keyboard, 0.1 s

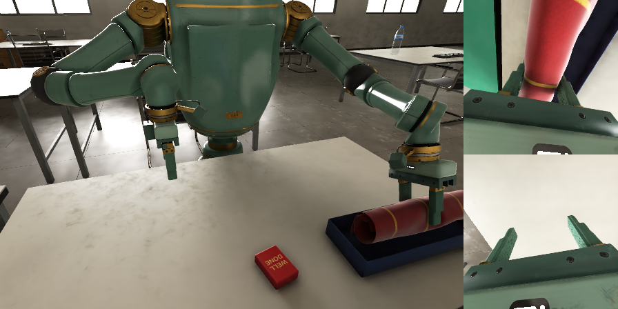R -154 327 544, 0 100 0, 32 0 -95, 90. L 405 381 423, 10 93 -35, -28 36 89, 52. Base. Camera 461, 0 48 87, 100 0 0

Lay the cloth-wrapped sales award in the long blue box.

L> d1 f5 s1 x4
